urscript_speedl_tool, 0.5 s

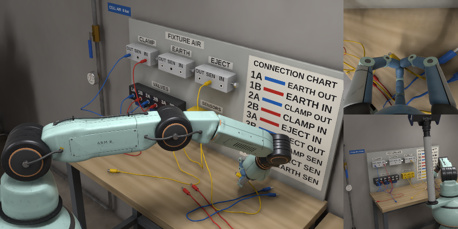R 258 842 1145, -26 81 53, 36 59 -72, 3, tips 0 -10 129, 7 2 132, -10 3 132. Base. Camera 880, 0 46 89, 100 0 0

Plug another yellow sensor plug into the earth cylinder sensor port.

speedl(in_tool([-0.065, -0.049, -0.052, 0.00, 0.00, 0.00]), a=5)
rq_move(255)
set_thumb([0.000, 0.003, 0.000])
set_index([-0.002, -0.002, -0.001])
set_middle([0.002, -0.001, 0.000])
set_base([0.000, 0.000, 0.000])
